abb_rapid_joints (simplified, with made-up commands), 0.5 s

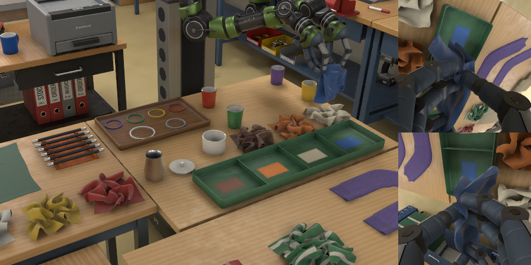R joints -41 16 95 -40 -52 -136, 613 120 260, 49 12 -86, -86 -7 -50, 0, tips 0 -8 145, 12 4 146, -12 4 147. L joints -3 0 116 -14 -50 -155, 613 214 258, 49 -5 -87, 84 29 45, 0, tips 0 3 144, 12 -14 144, -12 -9 147. Torso joints 736. Base. Camera 1860 -1159 1003, -73 46 -50, 52 85 1
T_ROB_R: MoveAbsJ [-40.7,16.5,95.0,-40.0,-52.3,-136.4], v10, fine, tool0;
T_ROB_R: g_MoveTo 0.0;
T_ROB_R: Set_thumb [0.0,-8.5,144.7];
T_ROB_R: Set_index [11.5,3.7,145.8];
T_ROB_R: Set_middle [-11.5,3.7,147.0];
T_ROB_L: MoveAbsJ [-2.6,0.3,116.2,-14.1,-49.9,-154.8], v10, fine, tool0;
T_ROB_L: g_MoveTo 0.0;
T_ROB_L: Set_thumb [0.0,2.8,143.6];
T_ROB_L: Set_index [11.5,-14.2,144.1];
T_ROB_L: Set_middle [-11.5,-9.4,147.1];
Set_torso [736.0];
Set_base [0.0,0.0,0.0];

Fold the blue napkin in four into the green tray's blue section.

T_ROB_R: MoveAbsJ [-36.2,26.0,78.8,-45.2,-40.3,-131.4], v200, fine, tool0;
T_ROB_R: g_MoveTo 0.2;
T_ROB_R: Set_thumb [0.0,7.3,136.8];
T_ROB_R: Set_index [11.5,-7.5,140.3];
T_ROB_R: Set_middle [-11.5,-10.6,140.2];
T_ROB_L: MoveAbsJ [-0.9,10.6,101.8,-14.2,-40.0,-153.8], v200, fine, tool0;
T_ROB_L: Set_thumb [0.0,-9.8,137.2];
T_ROB_L: Set_index [11.5,-9.9,142.8];
T_ROB_L: Set_middle [-11.5,6.8,140.0];
Set_base [-0.1,0.1,0.0];
